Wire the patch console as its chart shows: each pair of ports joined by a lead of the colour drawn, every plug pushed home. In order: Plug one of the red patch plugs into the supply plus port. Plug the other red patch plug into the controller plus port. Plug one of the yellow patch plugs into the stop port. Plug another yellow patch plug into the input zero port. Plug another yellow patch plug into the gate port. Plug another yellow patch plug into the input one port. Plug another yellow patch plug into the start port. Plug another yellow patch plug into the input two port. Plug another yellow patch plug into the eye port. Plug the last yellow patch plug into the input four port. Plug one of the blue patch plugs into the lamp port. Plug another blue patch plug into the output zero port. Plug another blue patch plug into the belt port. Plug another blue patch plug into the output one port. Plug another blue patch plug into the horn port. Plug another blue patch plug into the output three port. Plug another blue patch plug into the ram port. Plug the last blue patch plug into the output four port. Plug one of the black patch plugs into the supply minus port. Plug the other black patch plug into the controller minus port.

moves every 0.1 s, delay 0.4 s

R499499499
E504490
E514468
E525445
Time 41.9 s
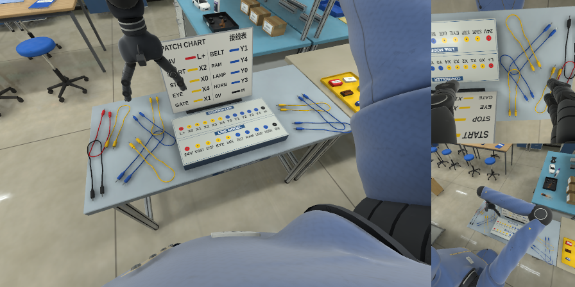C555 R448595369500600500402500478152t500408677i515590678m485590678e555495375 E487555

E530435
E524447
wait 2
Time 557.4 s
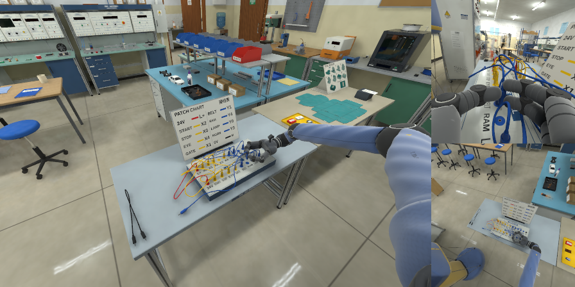C539 R542662426409513460459497591002t500486660i515509661m485512662e639583351 E487538

hold
hold
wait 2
R499499499
R500501499
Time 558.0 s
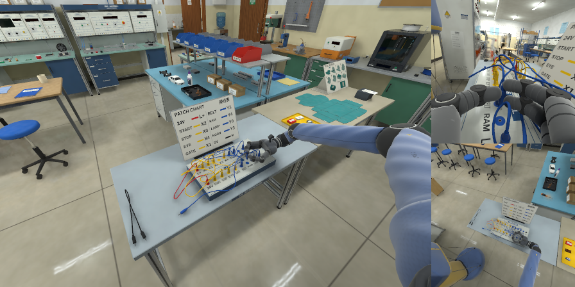C539 R542662426409513460459497591002t500486660i515509661m485512662e639583351 E487538

R501503500500501500500
R501504500
R501504499
R500504499
R500504499
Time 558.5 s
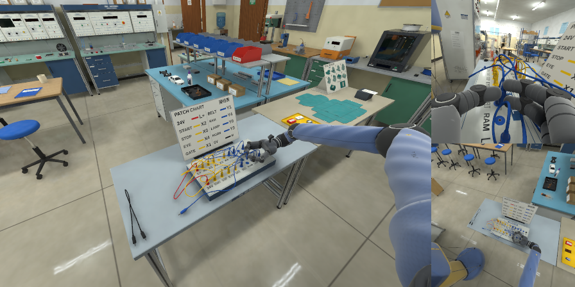C539 R542663426409513460459497591002t500486660i515509661m485512662e639583351 E487538

R500504499
R500504499
R499503499
R499502499
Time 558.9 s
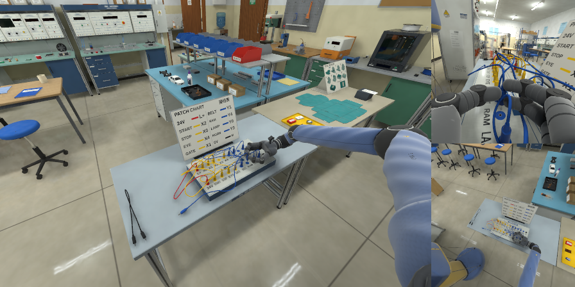C539 R542665426409513461460497592002t500486660i515509661m485512662e638585351 E487538

R499501499
R499501499
R499502499t500513492
R499502499t500514491i500489493m500487493
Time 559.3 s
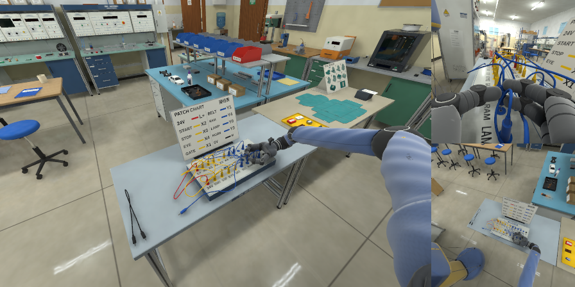C539 R543668426409513461460497592002t500486660i515509661m485512662e637586352 E487538

R499503498t500516490i500488492m500486492
R499498499t500516489m500485491
hold
hold
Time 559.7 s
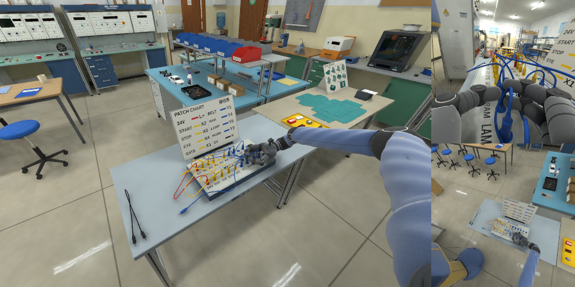C539 R542669426409513461460497592002t500486660i515509661m485512662e637586352 E487538

hold
hold
hold
hold
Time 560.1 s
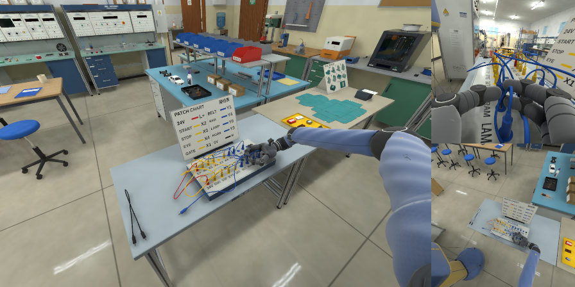C539 R543669426409513461460497592002t500486660i515509661m485512662e637586352 E487538

R498498498
R498499498
hold
hold
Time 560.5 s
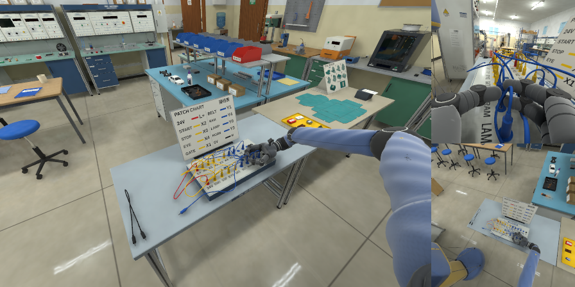C539 R542669426409513461460497592002t500486660i515509661m485512662e637586352 E487538

hold
Rt500514491i500490493m500487493
R499500498t500505495i500499496m500496495
Rt500494500i500509499m500506498
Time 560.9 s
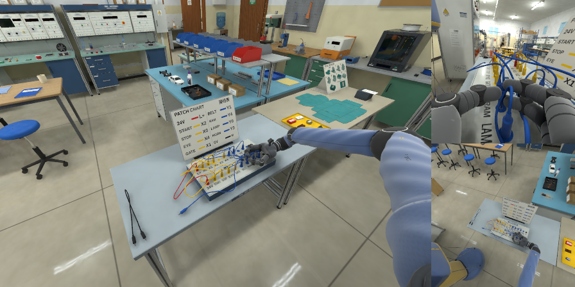C539 R542669426409513461460497592002t500486660i515509661m485512662e637586352 E487538

Rt500491499i500511499m500510499
R499499499t500490500i500513500m500510500
Rt500494500i500507501m500509501
Rt500498500i500503500m500506500
hold
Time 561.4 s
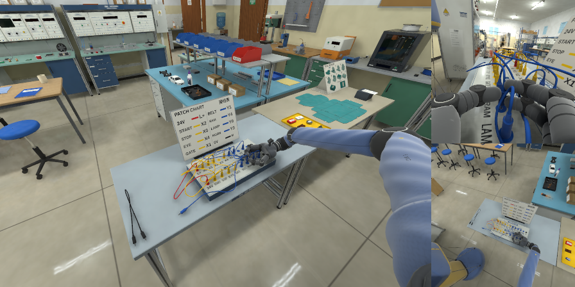C539 R542669426409513461460497592007t500484659i515513659m485514659e637587352 E487538

R499498498500500499500t500501500
Rm500501500
R499498499500500498500m500499500
R499498499501501496500
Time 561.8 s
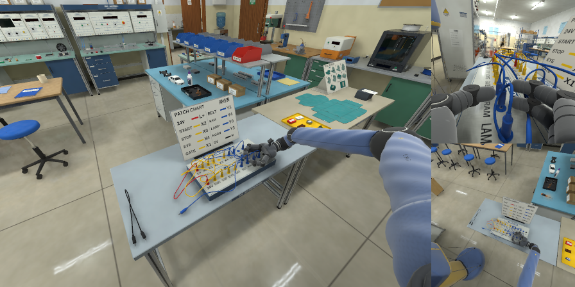C539 R542669426409513461460497592024t500476659i515522660m485524660e637587352 E487538

R499496499501501495500m500498500
R500495499501500494500m500498500
R500495499501500494500
R499495499501500494500m500498501
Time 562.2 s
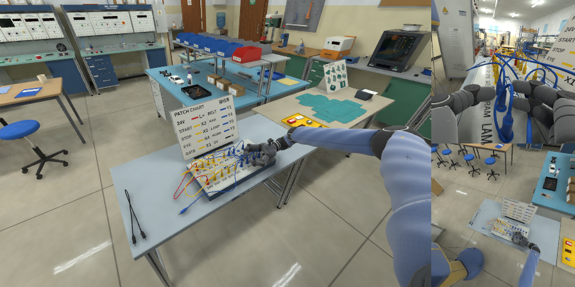C539 R542669426409515461460497592024t500477659i515522660m485525660e637586352 E487538

R499497498501500495500
R499497499501500497500m500499500
R499498499
R499498499500500499500
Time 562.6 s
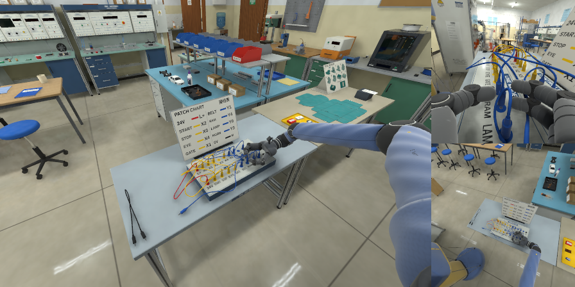C539 R542669426410523462461500592023t500477659i515522660m485522660e639581352 E487538

R499498499
hold
hold
hold
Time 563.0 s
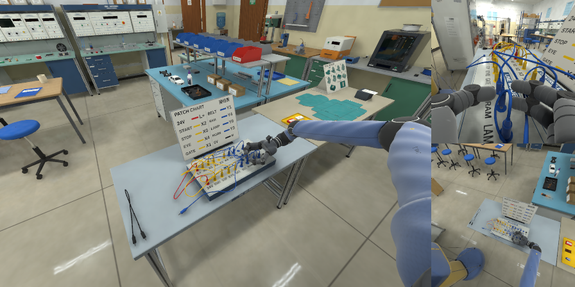C539 R542668426411527462461500592022t500477659i515522660m485521660e639578352 E487538

hold
R499498500
hold
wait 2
Rt500505500i500495500m500495500
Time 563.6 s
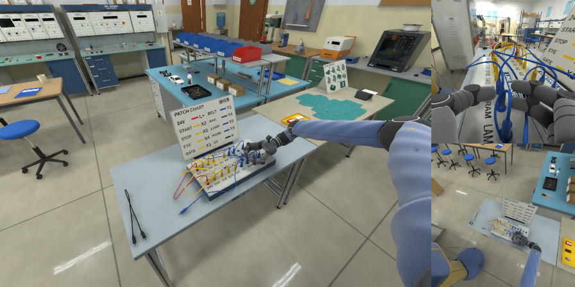C539 R542668426412527462461501592022t500477659i515522660m485521660e639577352 E487538

hold
Rm500495500
Rt500503500i500495500m500495500
Rt500503500i500495500m500495500
Rt500503500i500495500m500495500
Rt500504500i500495500m500495500
